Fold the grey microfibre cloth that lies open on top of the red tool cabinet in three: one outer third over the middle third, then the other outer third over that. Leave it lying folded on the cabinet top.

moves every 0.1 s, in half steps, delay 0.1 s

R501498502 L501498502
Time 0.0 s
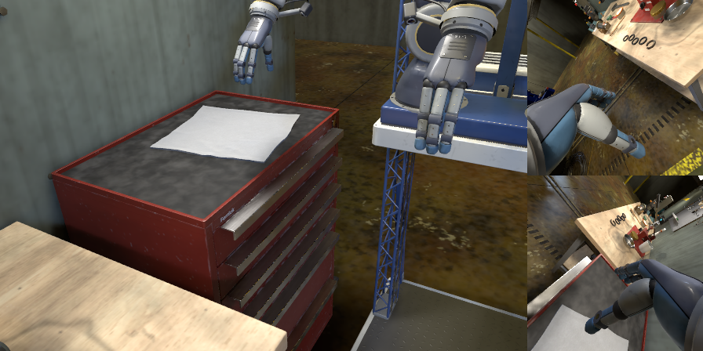C529 R491577509500600500450500414081t513490603i518589604m503589605r489590602e553471512 L550564393500600500550500586081t513510603i518411604m503411605r489410602e619469451

Rm500499500
Ri498500500m500484499r500491501
Ri496500500m500463488r500464495 L504498502
Ri496500500m501453468r502446473
Ri497500500m502464463r502456456
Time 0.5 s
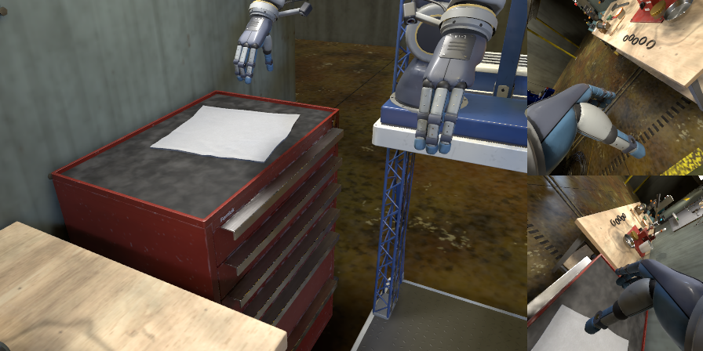C529 R491577509500600500450500414069t513490603i514589604m504553593r489554596e553471512 L550564393500600500550500586081t513510603i518411604m503411605r489410602e619469451

Rm501484473r502480460
Rm501496488
Rm500499494
Rt500501500i500499500m500500496r500500498 Lt500499500i500501500m500501500r500501500
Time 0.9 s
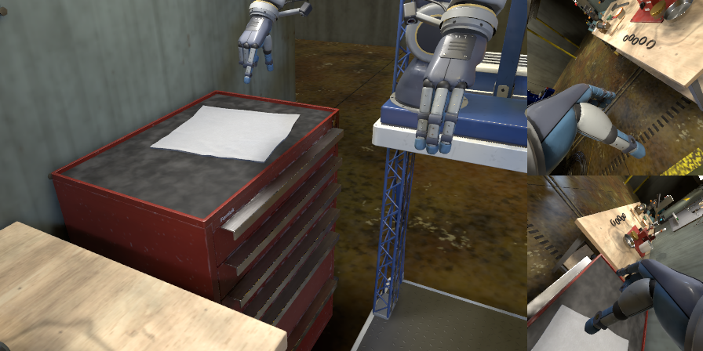C529 R491577509500600500450500414061t513489603i513589604m505537565r491534557e553471512 L550564393500600500550500586081t513510603i518411604m503411605r489410602e620469451

R498502504500502500500t500512501i500489501m500500497r500500499 L497502511500504500500t500489501i500512501m500512500r500512500
R489506509500506500500t500514501i500486501 L490506525500512500500i500514501
R474512516500512500500t500514501i500485501 L478514544500522500500t500486500i500513500m500512500r500512500
R463516520500518500500t500512500i500487500 L468520559500532500500t500488500i500511500m500512500r500512500
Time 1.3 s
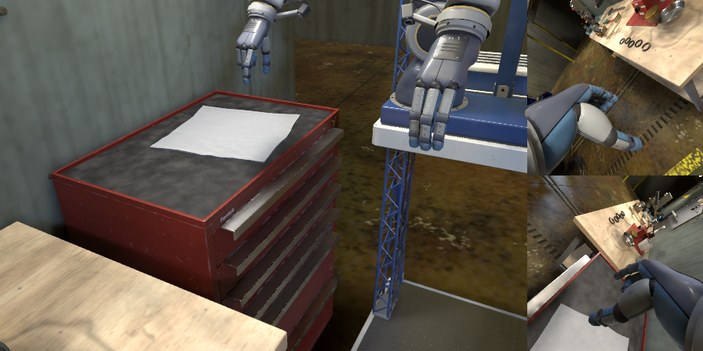C529 R488579510500600500446500416041t513503605i513575605m505537562r491534556e550472513 L547566398500600500558500582063t513499604i518425605m503422605r489422602e619469452

R457518522500522500500t500513500i500487500 L465524569500536500500t500487500i500512500m500512500r500512500
R455518523501522502500t500506500i500496500 L464524571500536500500t500493500i500507500m500512500r500512500
R455520523499520503500t501517498i501485498m500500498r500500498 L462524572501536502500t500495500i500505500m500505500r500505500
R454520521498520501500t500502500i500498500m501500500r500500499 L464524571501538502500t500496500i500503500m500504500r500504500
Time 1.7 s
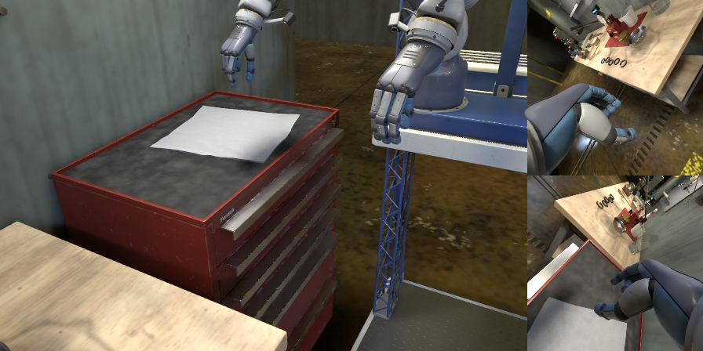C529 R478583515500600500433500425022t513515604i513563605m505537562r491534555e543476515 L539571412500600500577500563040t513488604i518435605m503436605r490435602e615470453

R455520523500522500500t500502500m500500501 L464524571500538500500m500502500
R455520523500522500500i499504501m500500501r500500501 L464524571500536500500t499500500i500501500m500501500
R455520523501520502500 L462522572501536502500t500492499i500505499m500503499
R457518522501520502500 L463524570501536502500t500499500i500501500m500501500
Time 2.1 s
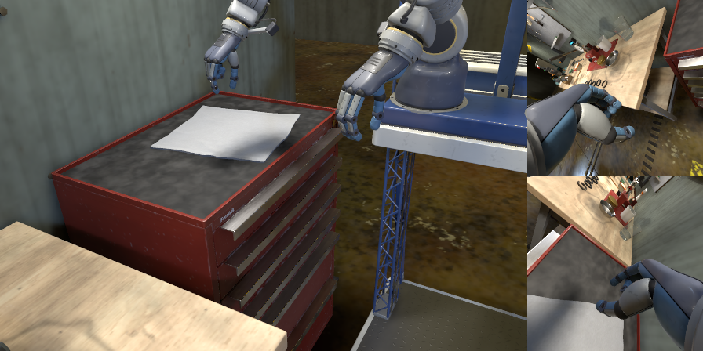C529 R468588519500600500423500437020t513517605i513562606m505537562r491534555e536480517 L530577427500600500592500540034t512484604i518438605m503438605r490437602e609472455

R457518522500522500500 L463524570498536501500t501492499i500505499m500503499e459514525
R455520523500522500500 L464524571500536500500t500502500i500498500m500499500e458516528
R455520523501520502500 L464524571500538500500e461518517
R455518523501520502500 L463524570500538500500e463520509
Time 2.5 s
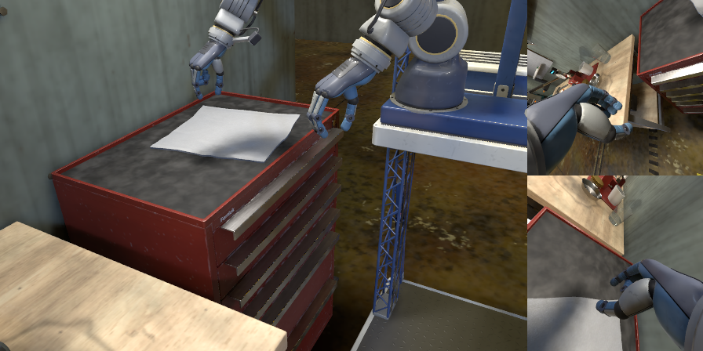C529 R458592523500600500414500450020t513517605i513562606m505537562r491534556e529485519 L522582442500600500599500513030t513482604i518439605m503438605r490437602e600475459

R457518522500520500500 L464522571501536502500e463520504
R457520522498522501500 L464524571501536502500e460522504
R459522521501520502500 L464528574500536500500e457528506
R460524520501516502500 L462534582500536500500e452534511
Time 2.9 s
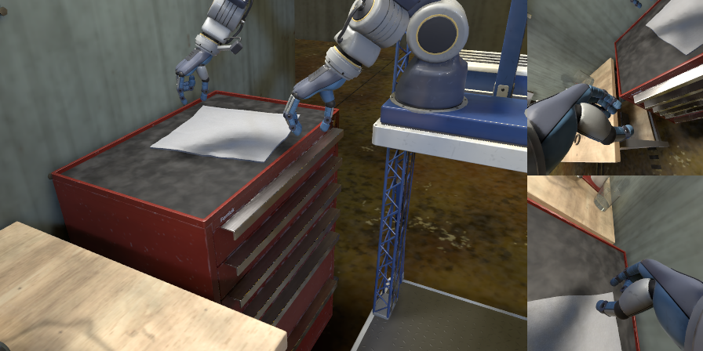C529 R447598528500600500406500465020t513517605i513562606m505537562r491534556e523491520 L512589460500600500599500483033t512483604i518438605m503438605r490437602e591480460

R464526518500514500500 L461538585501534502500e449538517
R467528518500514500500 L464542586501532502500
R468528517501512502500 L465546588500532500500
R468528517501510502500 L463546589500532500500
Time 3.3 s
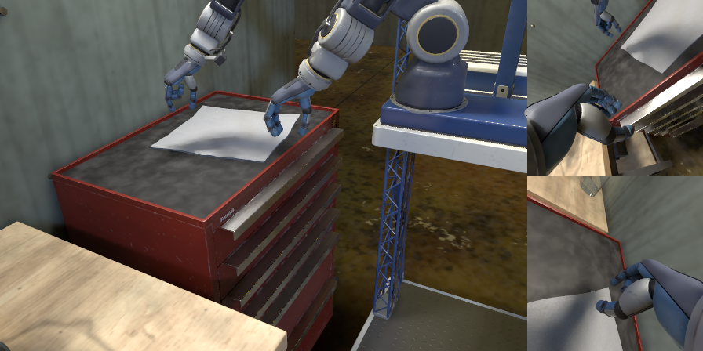C529 R440604531500600500404500473020t513517605i513562606m505537562r491534556e517498520 L505598476500600500593500462033t512483604i518438605m503438605r490437602e580489464

R468528517500510500500 L463544589501530502500
R470530516500510500500 L463544589501530502500
R469530514498510501500 L464544586500532500500
R467530515499512503500 L465546588500532500500
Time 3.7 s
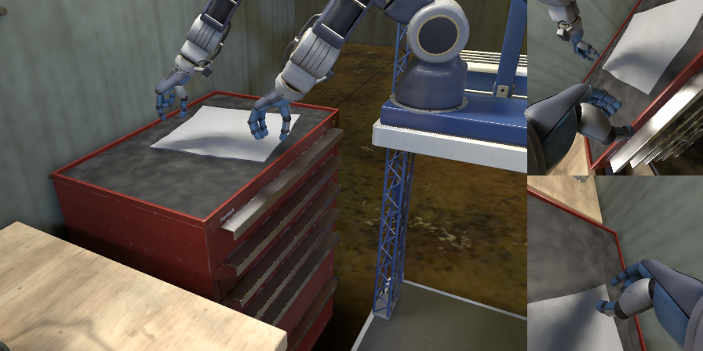C529 R433611534500600500402500480020t513517605i513562606m505537562r491534556e511506521 L496608494500600500581500442033t512483604i518438605m503438605r490437602e570501471

R468536517501510502500 L465550585501528502500
R468544517500508500500 L465556580501522502500
R472546515500506500500 L470554566500516500500
R480540513501504502500 L479544550500510500500
